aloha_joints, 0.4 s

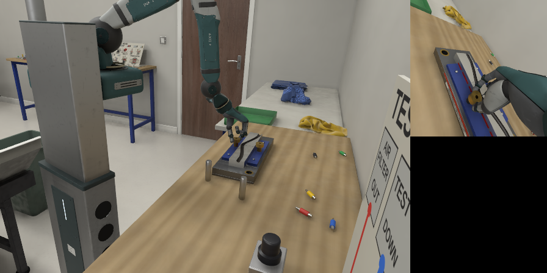R joints 47 52 123 -32 0, 392 -339 75, 0 0 -100, 68 -74 0, 11, tips 4 29 125, 25 64 125, 6 45 70. Torso joints 850. Base. Camera -550 -836 490, 77 53 -36, 58 -81 4
[0.827, 0.906, 2.144, -0.558, -0.001, 0.11, 0.004, 0.029, 0.125, 0.025, 0.064, 0.125, 0.006, 0.045, 0.070, 0.850, 0.000, 0.000, 0.000]

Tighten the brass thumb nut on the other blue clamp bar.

[0.828, 0.907, 2.144, -0.557, -0.001, 0.00, 0.018, 0.039, 0.122, 0.017, 0.055, 0.122, 0.006, 0.045, 0.069, 0.850, 0.000, 0.000, 0.000]
